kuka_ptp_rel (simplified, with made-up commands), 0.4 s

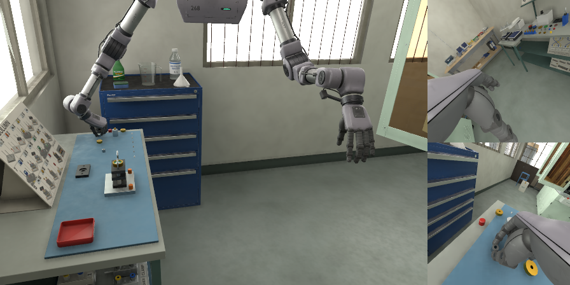R joints -19 37 41 68 -77 -153, -53 -555 23, -23 -12 -97, -35 94 -3, 1, tips 14 34 124, 21 56 125, 5 44 70, -11 40 63, -27 38 56. L joints 21 21 78 22 -63 -5, 593 425 269, 0 0 -100, -100 0 0, 96, tips 15 12 123, 26 -105 124, 5 -106 125, -16 -106 122, -40 -102 103. Torso joints 777. Base. Camera 1528 0 703, -91 2 -41, 0 100 3

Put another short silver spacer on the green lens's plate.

R: PTP_REL {A1 -11.23, A2 5.13, A3 19.71, A4 7.19, A5 -0.95, A6 12.82}
R: GRIP(0.0)
R: SET_index({index_x -0.1, index_y -1.2, index_z -0.5})
R: SET_middle({middle_x 0.0, middle_y 0.1, middle_z -2.7})
R: SET_ring({ring_x -0.1, ring_y 0.0, ring_z -2.7})
R: SET_little({little_x -0.1, little_y 0.5, little_z -2.6})
L: PTP_REL {A1 0.06, A2 -0.02, A3 -0.05, A4 -0.01, A5 0.01, A6 -0.02}
